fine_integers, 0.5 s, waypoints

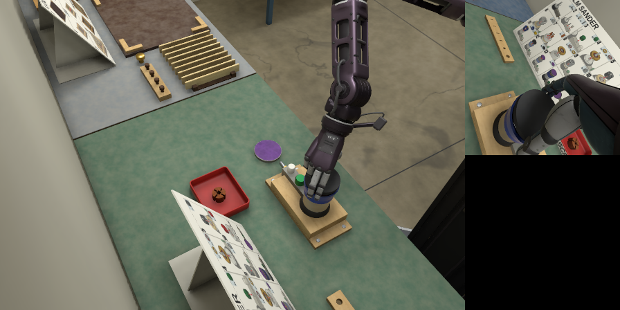R 446 -190 146, -1 -2 -100, 86 51 -2, 81, tips 13 -11 103, 20 89 104, 5 90 105, -8 34 55, -18 32 49. Base. Camera 871 156 861, -31 -55 -78, -87 49 0
44595,-19012,14642,-15502,-27308,290,8060,1292,-1065,10318,2027,8902,10434,523,8996,10536,-813,3371,5520,-1794,3233,4928,0,0,0

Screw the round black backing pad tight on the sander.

44754,-18973,14696,-9143,-30054,158,8060,1285,-1074,10354,2031,8908,10430,473,9061,10527,-812,3376,5558,-1774,3238,4943,6,-10,-2
